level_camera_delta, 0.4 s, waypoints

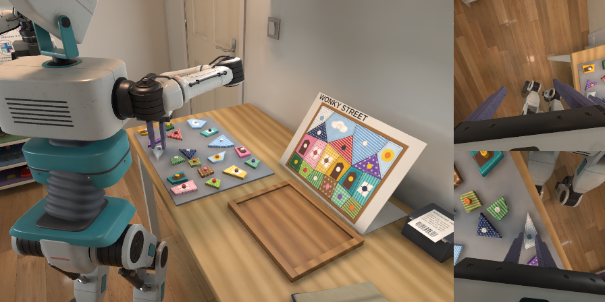R -274 633 1091, 0 100 0, -99 0 13, 32. L -686 406 1159, 0 100 0, 93 0 37, 128. Base. Camera 1451, 0 52 86, 100 0 0

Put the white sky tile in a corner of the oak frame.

R499507500500500500500 B500500500
